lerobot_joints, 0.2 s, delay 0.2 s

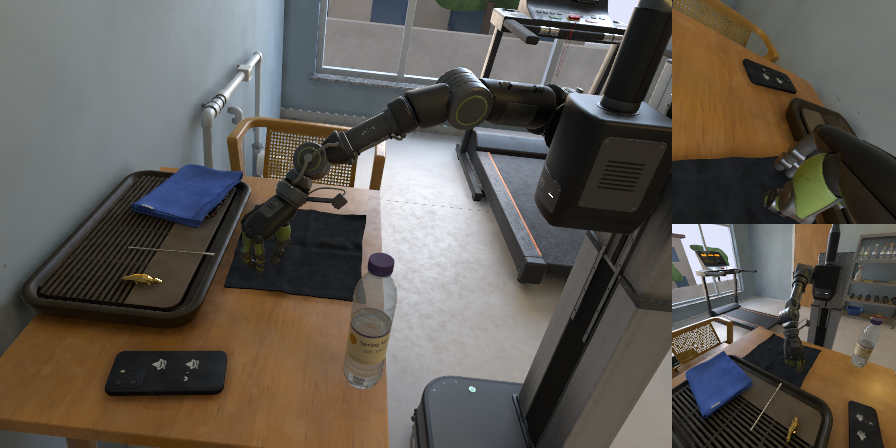R joints 106 -21 -5 46 -130 31 122, 641 83 42, 2 1 -100, 73 68 2, 25, tips 17 28 114, 26 68 114, 7 72 114, -12 46 64, -26 44 58. Torso joints 698. Camera 511 864 621, 0 -85 -52, -99 -6 9
{"j1.pos": 105.7, "j2.pos": -21.0, "j3.pos": -5.4, "j4.pos": 46.2, "j5.pos": -129.7, "j6.pos": 30.6, "j7.pos": 121.6, "grip.pos": 30, "thumb_x.pos": 16.5, "thumb_y.pos": 28.4, "thumb_z.pos": 113.8, "index_x.pos": 25.6, "index_y.pos": 68.1, "index_z.pos": 113.5, "middle_x.pos": 6.6, "middle_y.pos": 72.0, "middle_z.pos": 113.9, "ring_x.pos": -11.7, "ring_y.pos": 46.5, "ring_z.pos": 64.0, "little_x.pos": -25.6, "little_y.pos": 44.2, "little_z.pos": 57.7, "t1.pos": 698.4}

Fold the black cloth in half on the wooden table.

{"j1.pos": 119.1, "j2.pos": -11.6, "j3.pos": 12.4, "j4.pos": 69.4, "j5.pos": -132.8, "j6.pos": 29.4, "j7.pos": 96.6, "grip.pos": 31, "thumb_x.pos": 16.8, "thumb_y.pos": 28.2, "thumb_z.pos": 114.0, "index_x.pos": 26.0, "index_y.pos": 71.6, "index_z.pos": 113.6, "middle_x.pos": 7.4, "middle_y.pos": 72.4, "middle_z.pos": 114.1, "ring_x.pos": -11.7, "ring_y.pos": 46.5, "ring_z.pos": 63.3, "little_x.pos": -25.6, "little_y.pos": 44.2, "little_z.pos": 57.8, "t1.pos": 698.9}
